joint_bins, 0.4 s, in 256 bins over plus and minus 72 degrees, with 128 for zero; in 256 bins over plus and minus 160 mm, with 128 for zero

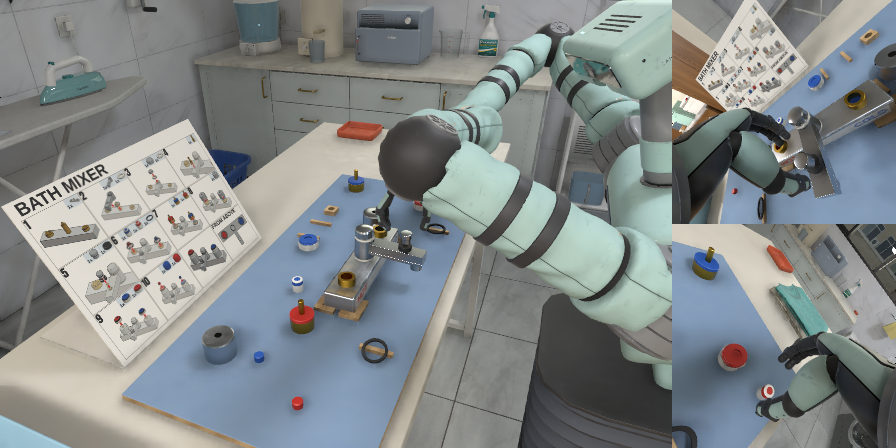R joints 137 79 -116 132 -135 119 -77, 451 -292 97, 0 0 -100, 31 -95 0, 54, tips 13 6 105, 20 72 105, 5 73 106. L joints 131 41 -87 115 121 -116 156, 468 4 140, -1 4 -100, -95 -30 -1, 50, tips 12 -8 104, 20 -71 106, 6 -71 106. Torso joints 132. Base. Camera 265 759 587, 36 -79 -50, -92 -40 -3

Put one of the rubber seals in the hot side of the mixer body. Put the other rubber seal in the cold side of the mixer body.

128 128 128 128 128 128 128 171 128 128 128 128 128 128 128 128 128 111 149 145 144 112 137 93 159 128 128 128 128 128 128 128 128 128 128 128 128 128
